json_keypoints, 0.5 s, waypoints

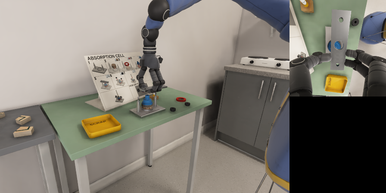R 674 35 114, 0 0 -100, -98 17 0, 33, tips 0 -28 158, 15 28 160, -15 28 160. Base. Camera 169 646 359, 62 -71 -33, -75 -66 1
{"arm": {"points": [673.9, 34.3, 234.1, 700.7, 30.2, 114.2, 648.2, 39.4, 114.0], "thumb": [0.0, -27.5, 158.0], "index": [15.2, 28.3, 159.9], "middle": [-15.2, 28.2, 159.8]}, "base": [0.0, 0.0, 0.000]}

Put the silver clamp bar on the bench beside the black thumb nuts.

{"arm": {"points": [593.4, -75.3, 220.6, 612.3, -78.4, 100.6, 574.2, -71.7, 100.6], "thumb": [0.0, -5.9, 146.9], "index": [15.2, 9.1, 151.7], "middle": [-15.2, 8.9, 151.0]}, "base": [0.1, 0.1, 0.001]}
